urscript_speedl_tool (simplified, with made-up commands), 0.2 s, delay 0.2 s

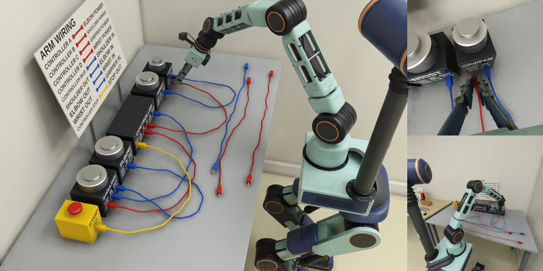R -101 997 1393, -49 86 11, 23 0 97, 13. Base. Camera 1055, 0 68 73, 100 0 0

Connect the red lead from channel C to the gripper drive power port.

speedl(in_tool([0.021, 0.008, 0.030, 0.00, 0.00, 0.00]), a=5)
rq_move(255)
set_base([0.000, 0.000, 0.00])
